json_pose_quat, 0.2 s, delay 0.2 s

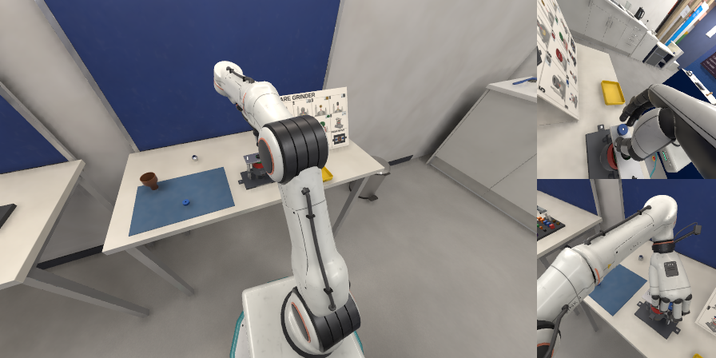R 604 -17 147, 0 0 -100, -57 -82 0, 36, tips 21 38 177, 34 95 178, 9 95 178, -14 57 93, -30 55 84. Camera 20 136 592, 68 -17 -72, -25 -97 0
{"arm": {"position": [0.604, -0.017, 0.147], "rotation": [0.001, 0.954, -0.299, 0.001], "gripper": 0.036, "thumb": [0.021, 0.038, 0.177], "index": [0.034, 0.095, 0.178], "middle": [0.009, 0.095, 0.178], "ring": [-0.014, 0.057, 0.093], "little": [-0.030, 0.055, 0.084]}}

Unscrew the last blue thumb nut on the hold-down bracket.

{"arm": {"rotation": [0.003, 0.954, -0.300, 0.001], "gripper": 0.026, "thumb": [0.021, 0.043, 0.177], "index": [0.034, 0.090, 0.178], "middle": [0.009, 0.090, 0.178]}}
